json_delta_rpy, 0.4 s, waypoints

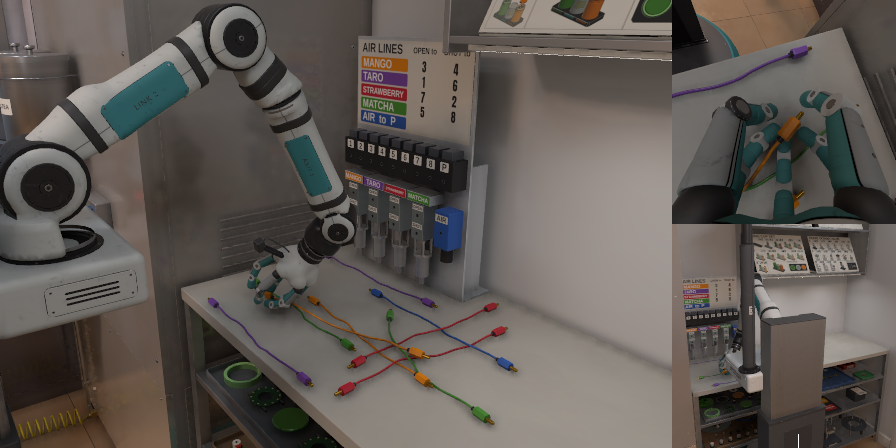R 484 115 32, -35 55 -76, 93 31 -21, 29, tips 0 -26 147, 40 -12 151, 14 21 145, -10 13 147, -12 -4 147. Base. Camera -84 -932 594, 55 77 -32, 81 -58 0

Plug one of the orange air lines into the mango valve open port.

{"arm": {"position": {"x": -0.4, "y": 0.4, "z": 0.1}, "grip": 0.08, "thumb": {"thumb_x": 0.0, "thumb_y": 11.4, "thumb_z": 0.0}, "index": {"index_x": -19.9, "index_y": 5.5, "index_z": -1.4}, "middle": {"middle_x": -7.7, "middle_y": -11.9, "middle_z": 1.1}, "ring": {"ring_x": 0.3, "ring_y": 0.2, "ring_z": -0.1}, "little": {"little_x": 0.6, "little_y": 0.1, "little_z": 0.0}}, "base": {"forward": 0.2, "left": 0.4, "turn_left": 0.0}}
